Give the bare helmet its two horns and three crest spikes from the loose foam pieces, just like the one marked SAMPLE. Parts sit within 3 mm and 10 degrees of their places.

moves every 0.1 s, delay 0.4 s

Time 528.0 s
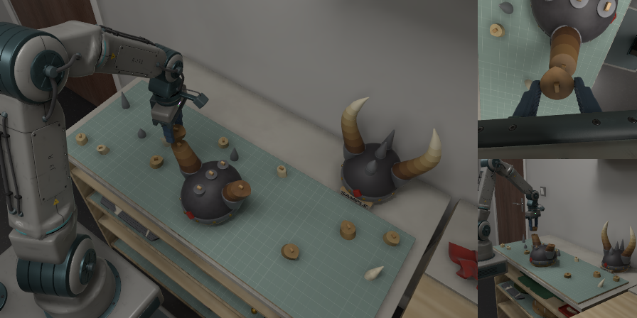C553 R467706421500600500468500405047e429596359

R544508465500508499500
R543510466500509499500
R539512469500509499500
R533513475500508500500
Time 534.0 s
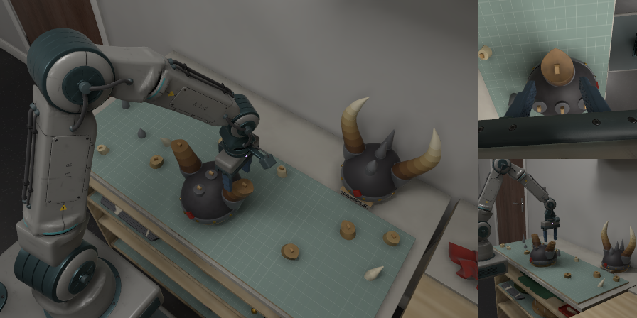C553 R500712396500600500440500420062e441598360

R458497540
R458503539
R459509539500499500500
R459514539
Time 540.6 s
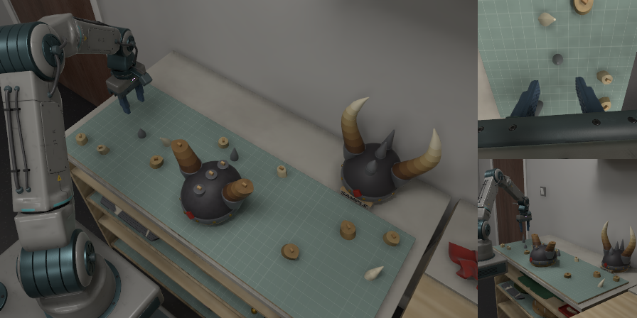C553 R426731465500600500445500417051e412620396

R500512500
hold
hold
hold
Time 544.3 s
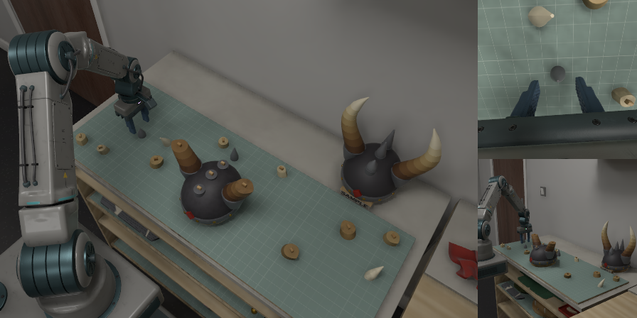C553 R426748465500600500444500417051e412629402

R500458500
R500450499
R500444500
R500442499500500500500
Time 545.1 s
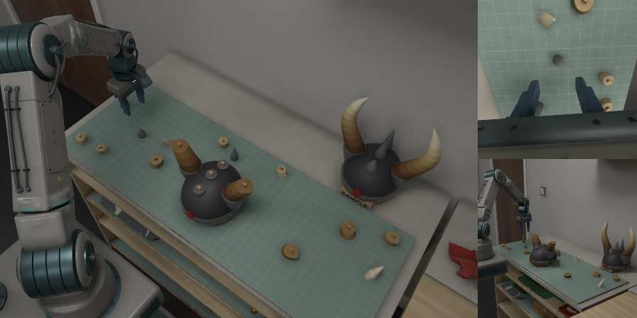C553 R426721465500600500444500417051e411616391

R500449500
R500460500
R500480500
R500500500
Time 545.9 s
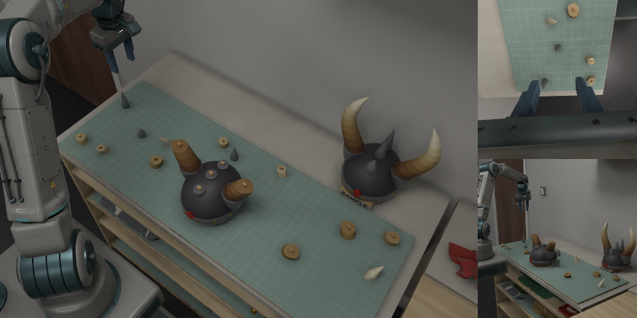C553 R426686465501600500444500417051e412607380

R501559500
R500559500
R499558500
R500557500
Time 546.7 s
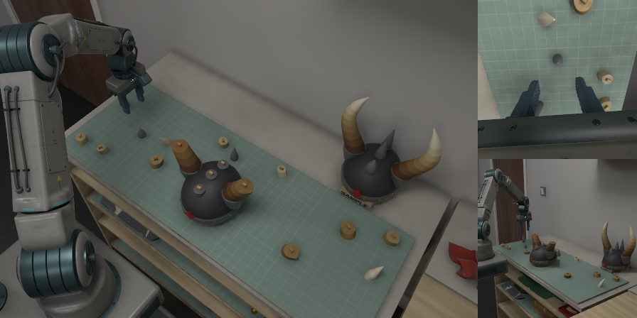C553 R426731465500600500444500417051e411620396

R500512500
hold
hold
hold
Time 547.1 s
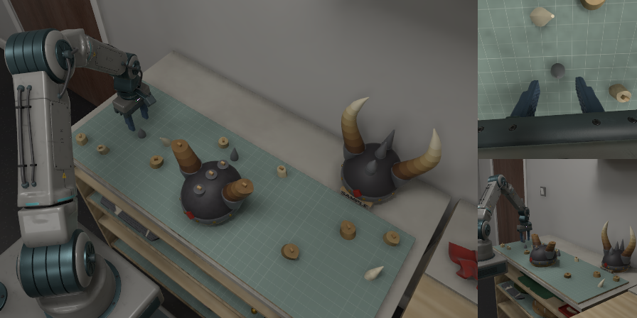C553 R426747465500600500444500417051e412628402

hold
R500488500
R500474500
R500459500
R500450499
R501444500
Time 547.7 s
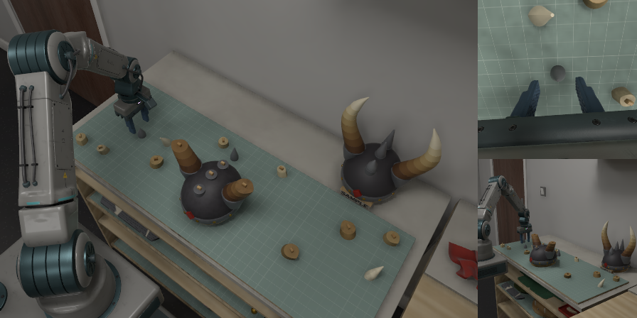C553 R426747465500600500444500417051e412628402

R501442499
R500442500
R500441500
R500442500
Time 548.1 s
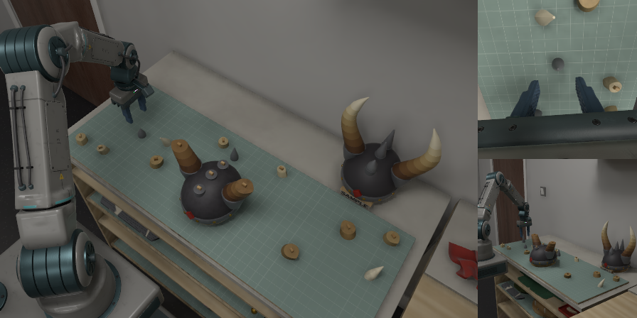C553 R426730465500600500444500417051e411618394

R500443500
R500450500
R501460500
R501480500500500501500
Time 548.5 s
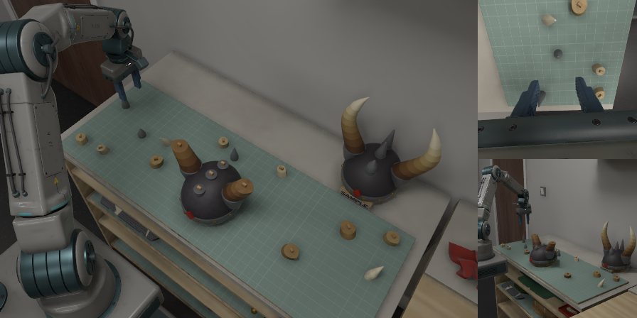C553 R426705465500600500444501417051e412610385

R500500500
R500525500
R500543500
R500554500
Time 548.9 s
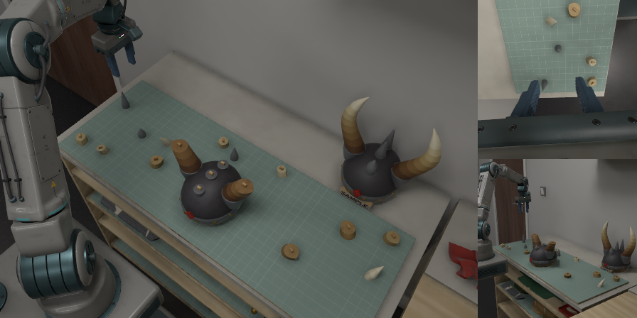C553 R426686465501600500444501417051e413607380

R500557500
R500558500
R500558501
R500558500
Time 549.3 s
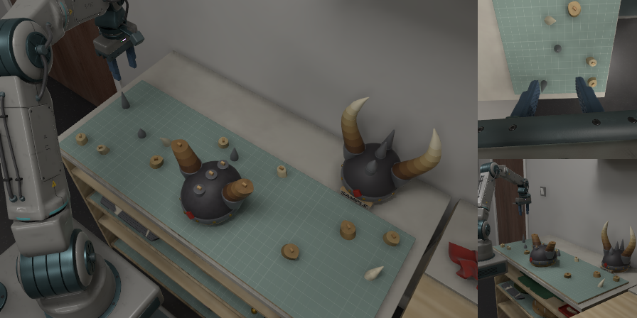C553 R426698465500600500444500417051e412610384

R500557500
R501552500
R501546500
R500535500
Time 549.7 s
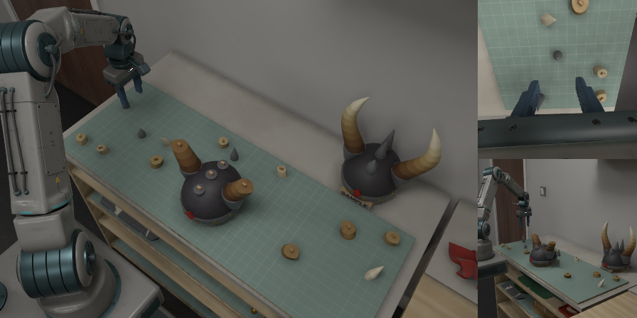C553 R426722466500600500444500417051e412618393

R500525500
R500512500
R500504499
hold
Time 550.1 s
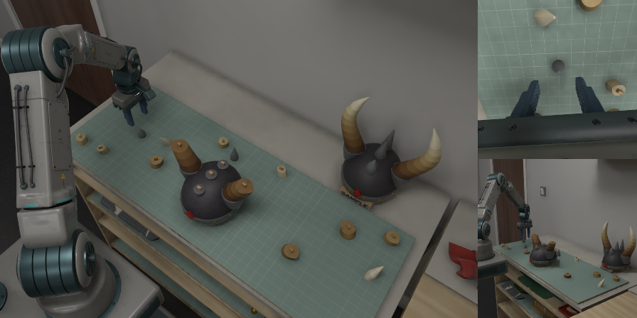C553 R426743466499600500444500417051e412627401

R500499500500500499500
hold
hold
R500488499
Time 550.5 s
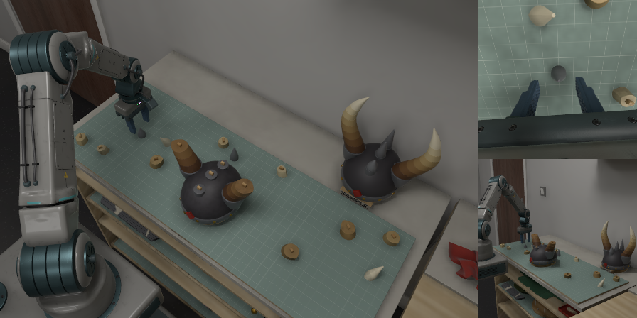C553 R426748465499600500444500417051e412629402

R500474499
R500458500
R500450500
R500444500
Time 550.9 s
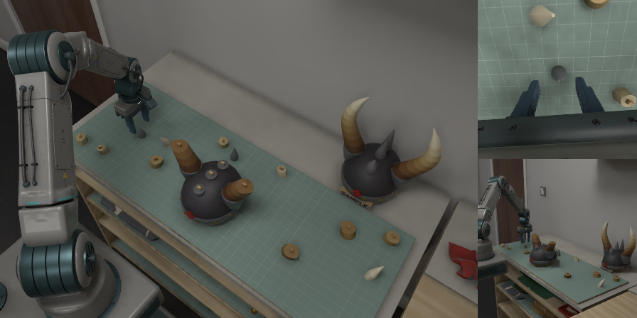C553 R426746465500600500444500417051e412628402

R500442499
R500441500
R500442500
R500443500
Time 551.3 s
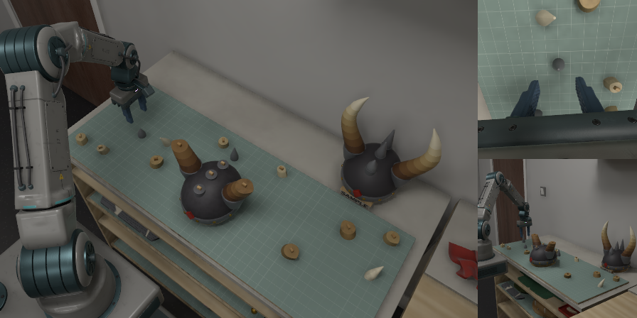C553 R426730465500600500444501417051e411618394

R500444500
R500449500500500501500
R500459500
hold
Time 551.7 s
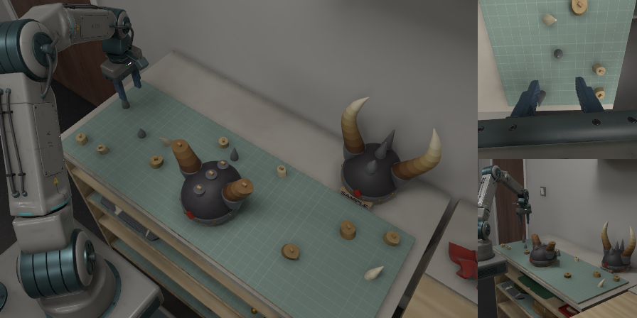C553 R426702465501600500444501417051e412610385

R500501500
R500525500
R500542500
R500553500
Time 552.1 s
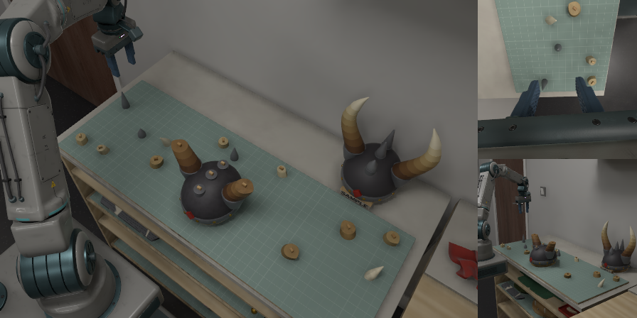C553 R426686465500600501444501417051e413607380

R500557500
R500558500
R500558500
R500558500
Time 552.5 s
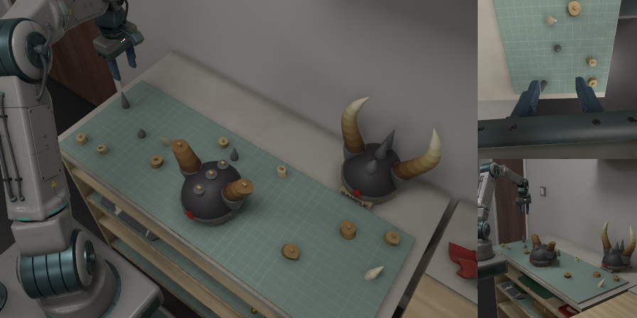C553 R426698465500600500444500417051e412610384

R500557500
R501553500
R500546500
R500535500
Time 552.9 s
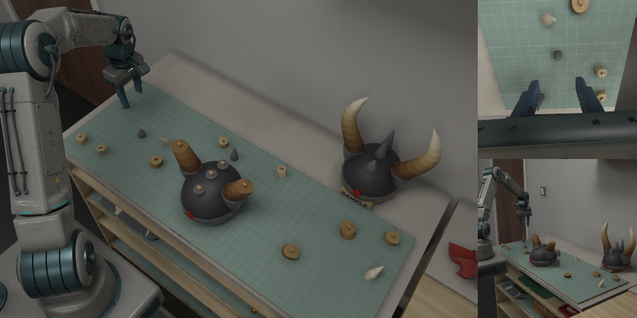C553 R426722465500600500444500417051e412618393

R500524500
R500512500
hold
R500500500
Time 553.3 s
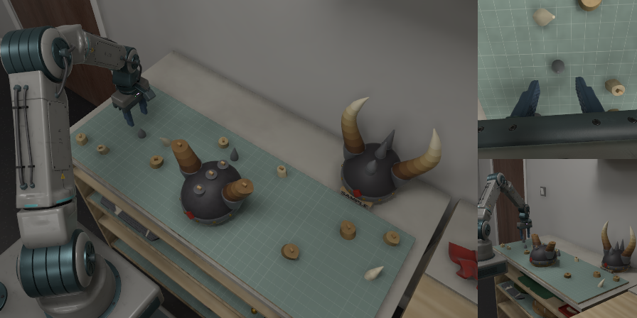C553 R426743465499600500444500417051e412627401

hold
R500498500
R500487500
R500474500
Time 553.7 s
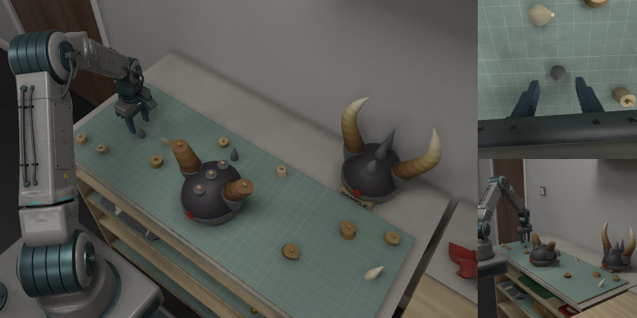C553 R426748465499600500444500417051e412629402

R500460499
R500450499
R500444500
R500442500
R500442500
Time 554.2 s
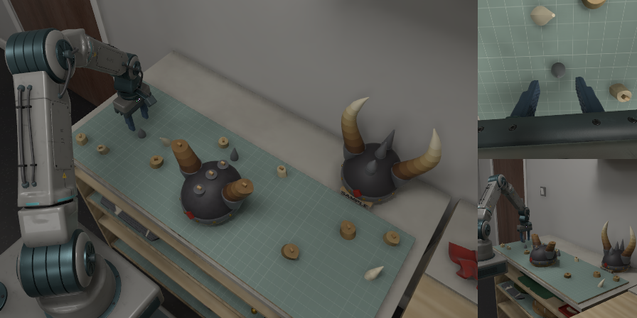C553 R426741465499600501444500417051e412624398

R500441500
R500442500
R500444500
R501450500
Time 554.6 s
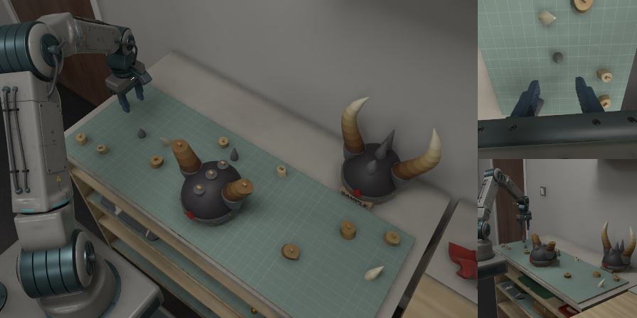C553 R426715465500600501444500417051e412614389

R500459500
hold
R500500500
R501525500
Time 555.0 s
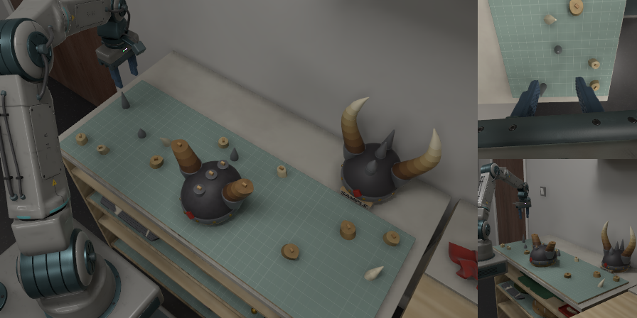C553 R426691465500600501444500417051e412608381

R501542500
R500553500
R500557500
R500559500
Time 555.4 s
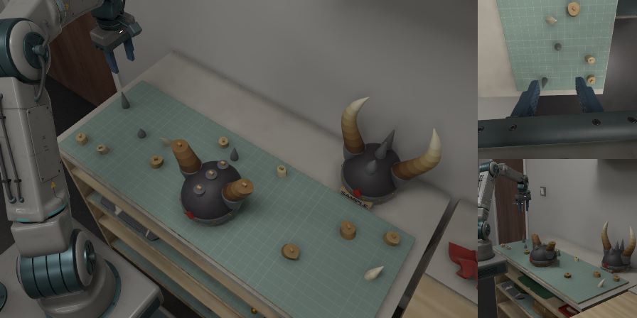C553 R426688465500600501444500417051e412608381

R500559500
R500558500
R500557500500500499500
R501552500
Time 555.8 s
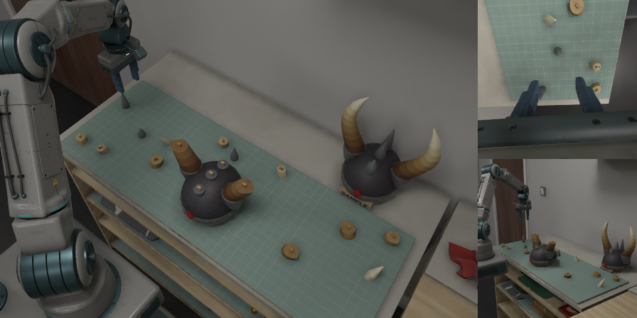C553 R426710465500600500444500417051e412613388

R500546500
R501535499
R501525499
R500512500
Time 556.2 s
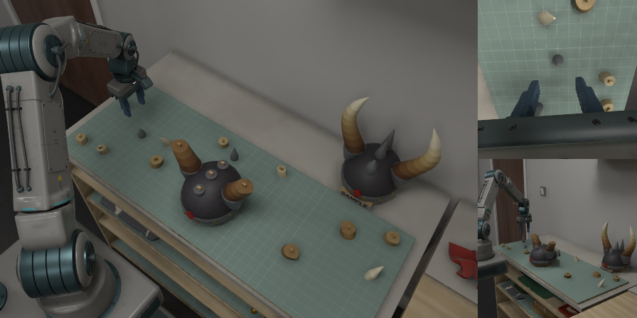C553 R426734466500600500444500417051e411623398

hold
hold
hold
hold
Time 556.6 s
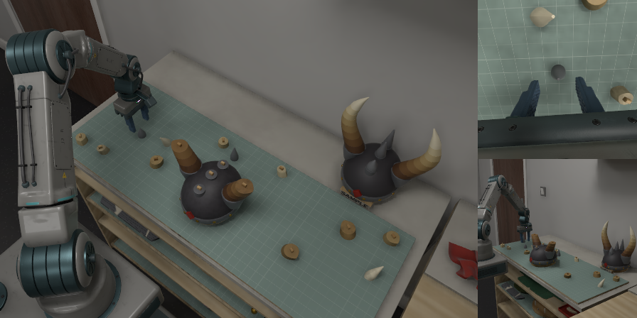C553 R426748465500600500444500417051e412629402

R500488500
R500474500
R500459500
R500450499
R500444500
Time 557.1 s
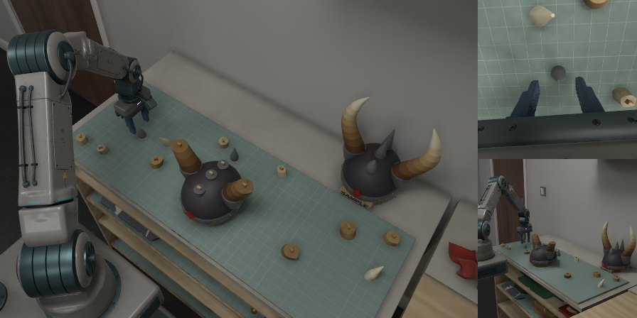C553 R426747465500600500444500417051e412628402

R500442499
R500441500
R500441500
R500442500
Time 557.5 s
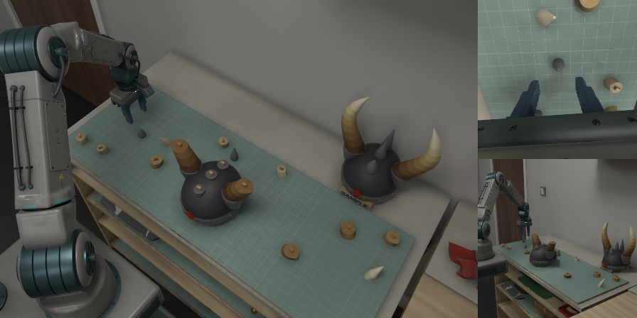C553 R426727465500600500444501417051e411618394

R501444500
R500450500
R500460500
R500480500
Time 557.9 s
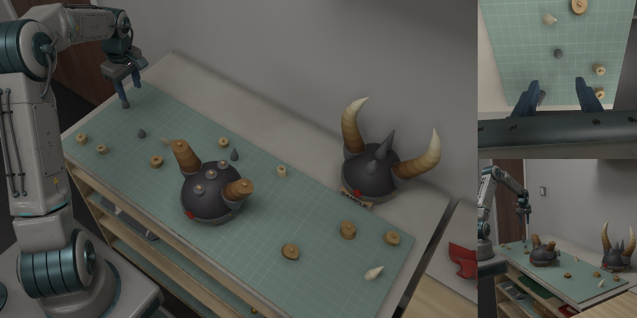C553 R426705465501600500444501417051e411610385

R500500501500500501500
R500525500
R500542500
R500553500
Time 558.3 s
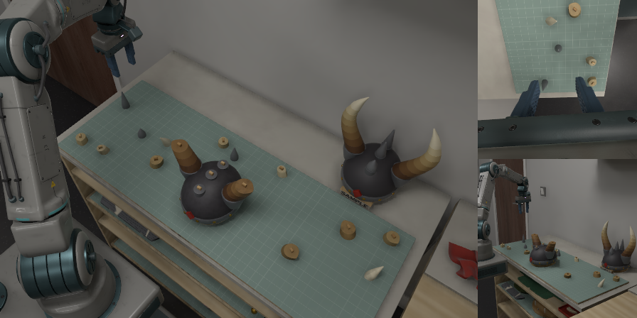C553 R426686465501600500444501417051e412607380

R500557500
R501558500
R501558500
R500558500
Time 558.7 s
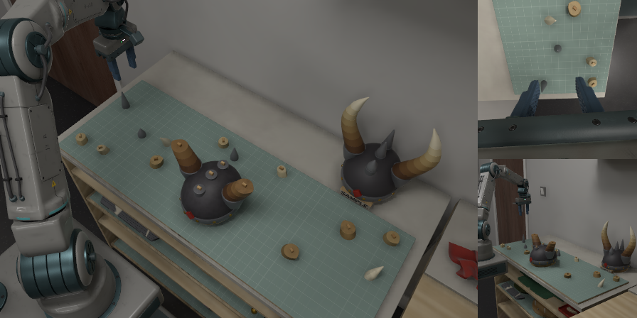C553 R426698466500600500444500417051e412610384

R499557500
R500553500
R500546500
R501535499
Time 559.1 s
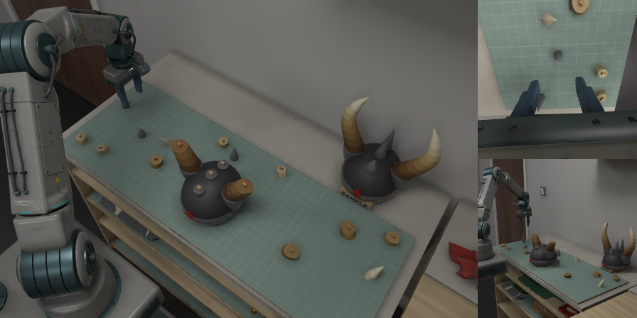C553 R426722466500600500444500417051e412618393

R501524500
R500512500
R499504500
hold
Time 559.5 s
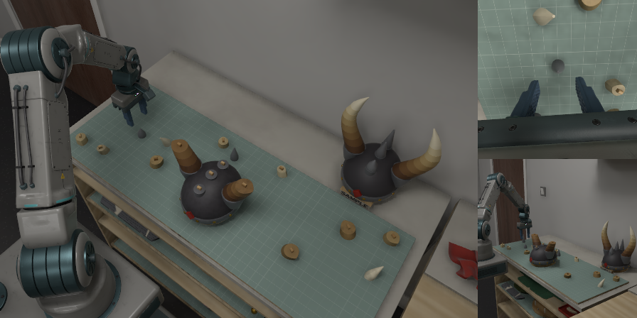C553 R426743466500600500444500417051e412627401

hold
R500488500
R500474500
R500458500
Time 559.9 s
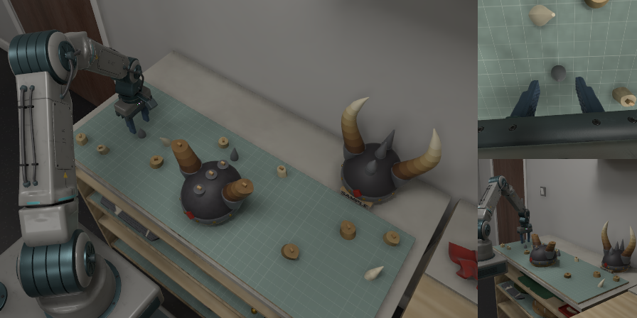C553 R426748465500600500444500417051e412629403

R500450500
R501444500
R500442499
R500441499
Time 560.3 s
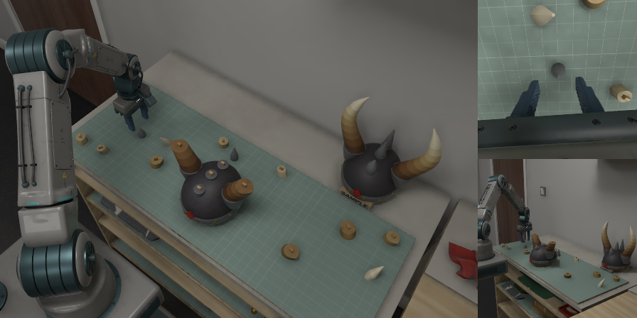C553 R426741465500600500444500417051e412624399

R500442500
R500443500
R500444500
R500449500
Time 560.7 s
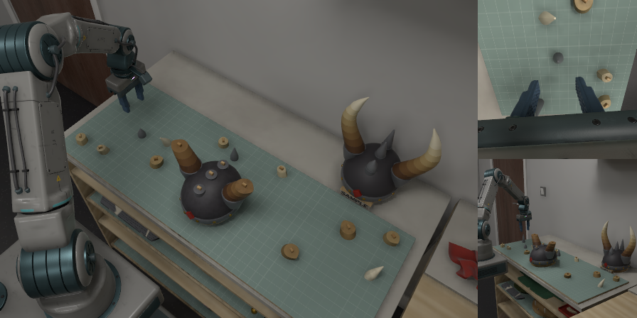C553 R426714465500600501444500417051e411614389

R500459500
R500479500
R500500500
R500525500
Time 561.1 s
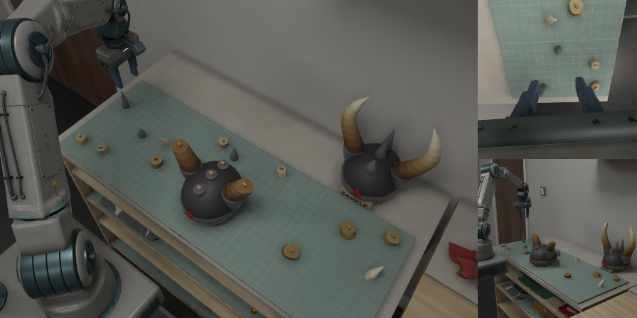C553 R426691465500600501444500417051e412608382

R500542501
R501553501
R501557500
R501558499
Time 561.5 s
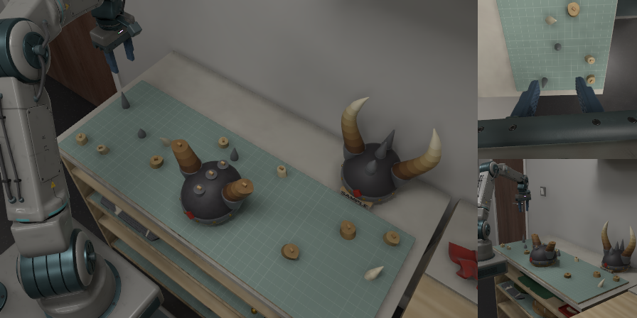C553 R426688465500600500444500417051e412608381

R500558500
R500558500
R500558500
R501553500500500499500
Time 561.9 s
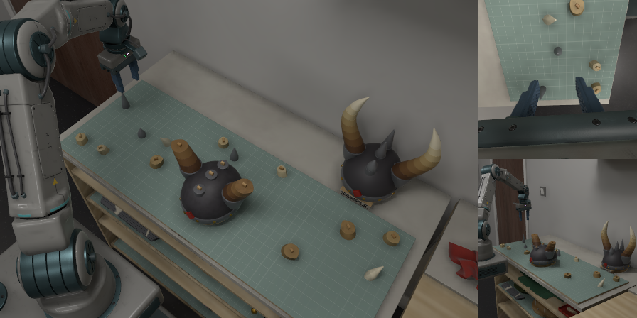C553 R426710466500600500444500417051e412613389

R500546500
R500535500
R501524499
R501512499
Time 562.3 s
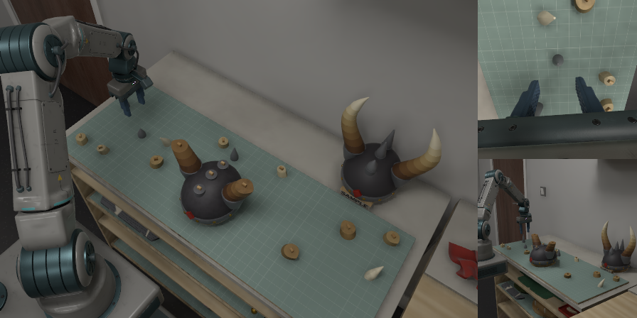C553 R426737466500600500444500417051e411623398

hold
hold
hold
R499488500
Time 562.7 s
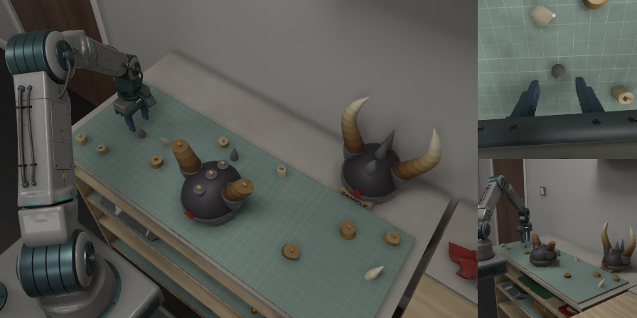C553 R426748465500600500444500417051e412629403

R499474500
R500458500
R501450499
R501444500
